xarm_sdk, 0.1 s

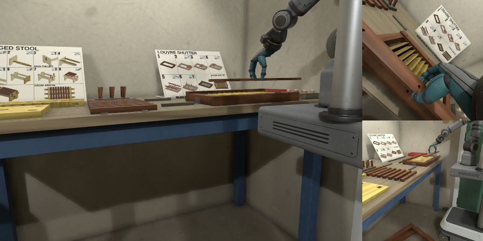R 409 24 897, 0 1 -100, 100 10 0, 31, tips 13 17 104, 18 61 105, 4 61 106. Base. Camera -389 582 893, 94 -29 -17, -30 -95 -2
arm.set_servo_cartesian([409.2, 24.1, 897.3, -179.8, -0.7, 95.5])
arm.set_gripper_position(332)
arm.move_thumb(13.2, 16.7, 104.5)
arm.move_index(17.7, 60.6, 105.4)
arm.move_middle(3.5, 60.8, 105.6)
base.move(0.0, 0.0, 0.0)

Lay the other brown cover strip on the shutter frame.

arm.set_servo_cartesian([410.1, 24.2, 891.1, -179.8, -0.7, 95.5])
arm.set_gripper_position(178)
arm.move_thumb(13.1, 27.5, 102.5)
arm.move_index(17.5, 54.0, 104.3)
arm.move_middle(3.6, 56.1, 104.3)
base.move(-0.1, 0.0, 0.0)
